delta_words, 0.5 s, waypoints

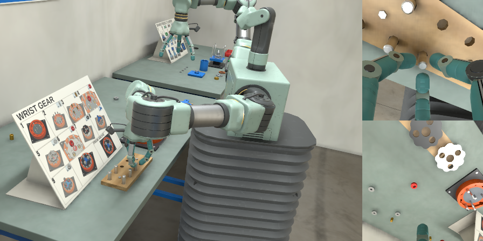R 24 382 1669, 0 100 0, -4 0 -100, 142, tips 0 -82 147, 71 41 147, -71 41 147. L -86 626 1085, 0 100 1, -67 -1 74, 20, tips 0 18 146, 15 -9 146, -16 -9 146. Base. Camera 676, 4 39 92, 99 -11 0

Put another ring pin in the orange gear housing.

R right 0 tipaway 0 L down 8 tipaway 0 close 6t500495500i497502500m504502500 B500500500
